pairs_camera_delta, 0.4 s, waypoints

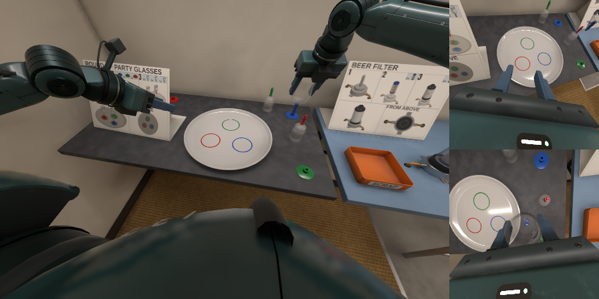R 254 -193 491, 1 36 93, 100 5 -3, 53. L -173 -129 428, 47 -2 88, 79 45 -41, 44. Base. Camera 503, 0 -65 -76

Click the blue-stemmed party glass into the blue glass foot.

R: position x=+2 y=-1 z=+2 rotation rx=+0.0 ry=+0.1 rz=-0.2 grip=-10 | L: position x=+0 y=+0 z=+0 rotation rx=+1.5 ry=-0.1 rz=+0.9
